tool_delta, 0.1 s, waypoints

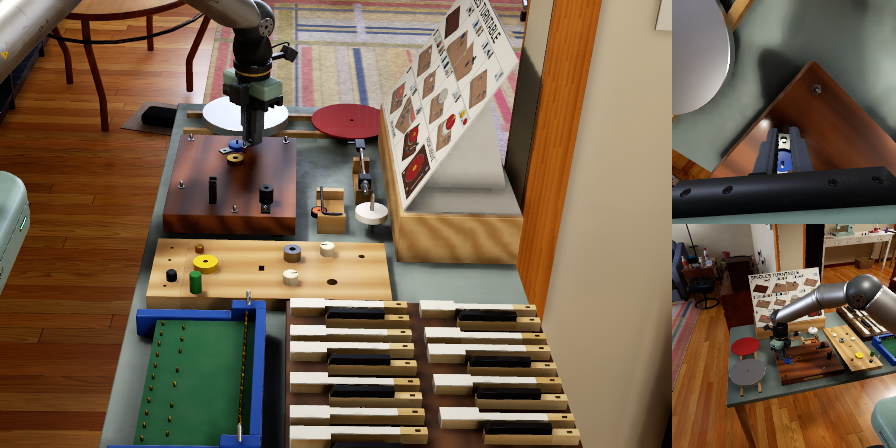R -117 848 1730, 0 100 0, 75 0 -66, 13. Base. Camera 1673, 2 51 86, 100 -5 0

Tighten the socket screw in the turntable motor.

R499498501500500467500 B500500500
